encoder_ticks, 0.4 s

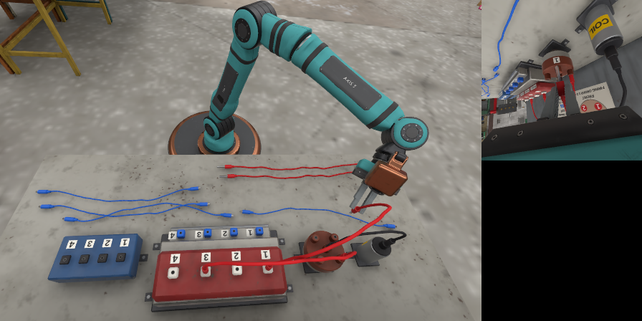R joints -20 12 91 -54 74 95, 820 86 173, 39 -69 -62, 87 49 1, 13. Base. Camera 892 -354 720, -50 32 -81, 44 89 8
1826,2183,3082,1438,2894,3127,13,0,0,2048

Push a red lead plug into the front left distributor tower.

1862,2184,3149,1226,2829,3214,0,0,0,2048
